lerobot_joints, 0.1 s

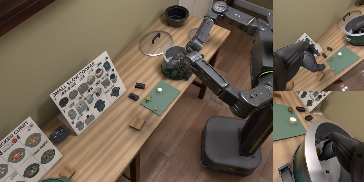R joints 91 39 -106 109 48 -57 85, 544 -79 67, -1 16 -99, 100 8 0, 12, tips -1 22 105, 27 56 106, 6 38 58, -8 34 53, -18 33 48. L joints 129 50 -112 94 107 -61 13, 563 199 320, -1 -1 -100, -87 49 0, 20, tips 13 -17 104, 13 -62 105, 6 -37 62, -9 -34 55, -19 -34 49. Torso joints 732. Base. Camera 568 1144 1399, 12 -59 -80, -98 -19 0
{"right_j1.pos": 90.7, "right_j2.pos": 39.1, "right_j3.pos": -106.0, "right_j4.pos": 109.0, "right_j5.pos": 48.2, "right_j6.pos": -56.5, "right_j7.pos": 84.8, "right_grip.pos": 15, "right_thumb_x.pos": -1.5, "right_thumb_y.pos": 22.4, "right_thumb_z.pos": 104.8, "right_index_x.pos": 26.9, "right_index_y.pos": 55.8, "right_index_z.pos": 105.7, "right_middle_x.pos": 5.7, "right_middle_y.pos": 37.8, "right_middle_z.pos": 58.0, "right_ring_x.pos": -8.0, "right_ring_y.pos": 33.9, "right_ring_z.pos": 52.9, "right_little_x.pos": -18.0, "right_little_y.pos": 33.4, "right_little_z.pos": 48.0, "left_j1.pos": 128.9, "left_j2.pos": 49.8, "left_j3.pos": -112.2, "left_j4.pos": 94.1, "left_j5.pos": 107.2, "left_j6.pos": -60.5, "left_j7.pos": 13.1, "left_grip.pos": 24, "left_thumb_x.pos": 12.9, "left_thumb_y.pos": -16.9, "left_thumb_z.pos": 104.0, "left_index_x.pos": 13.0, "left_index_y.pos": -61.7, "left_index_z.pos": 105.3, "left_middle_x.pos": 5.6, "left_middle_y.pos": -36.7, "left_middle_z.pos": 62.0, "left_ring_x.pos": -8.6, "left_ring_y.pos": -34.0, "left_ring_z.pos": 55.4, "left_little_x.pos": -18.6, "left_little_y.pos": -33.6, "left_little_z.pos": 49.3, "t1.pos": 732.5, "forward.pos": 0.0, "left.pos": 0.0, "turn_left.pos": 0.0}

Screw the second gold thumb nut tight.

{"right_j1.pos": 90.7, "right_j2.pos": 39.1, "right_j3.pos": -106.0, "right_j4.pos": 109.0, "right_j5.pos": 48.2, "right_j6.pos": -56.5, "right_j7.pos": 84.8, "right_grip.pos": 0, "right_thumb_x.pos": 3.5, "right_thumb_y.pos": 33.4, "right_thumb_z.pos": 104.8, "right_index_x.pos": 22.8, "right_index_y.pos": 44.8, "right_index_z.pos": 103.7, "right_middle_x.pos": 5.7, "right_middle_y.pos": 37.7, "right_middle_z.pos": 57.2, "right_ring_x.pos": -8.0, "right_ring_y.pos": 33.9, "right_ring_z.pos": 53.0, "right_little_x.pos": -17.8, "right_little_y.pos": 33.4, "right_little_z.pos": 48.1, "left_j1.pos": 128.9, "left_j2.pos": 49.8, "left_j3.pos": -112.2, "left_j4.pos": 94.1, "left_j5.pos": 107.2, "left_j6.pos": -60.5, "left_j7.pos": 13.1, "left_grip.pos": 24, "left_thumb_x.pos": 13.5, "left_thumb_y.pos": -16.3, "left_thumb_z.pos": 104.0, "left_index_x.pos": 13.8, "left_index_y.pos": -61.3, "left_index_z.pos": 105.3, "left_middle_x.pos": 5.7, "left_middle_y.pos": -36.7, "left_middle_z.pos": 62.1, "left_ring_x.pos": -8.7, "left_ring_y.pos": -34.0, "left_ring_z.pos": 55.4, "left_little_x.pos": -18.5, "left_little_y.pos": -33.6, "left_little_z.pos": 49.4, "t1.pos": 732.5, "forward.pos": 0.1, "left.pos": 0.0, "turn_left.pos": 0.0}
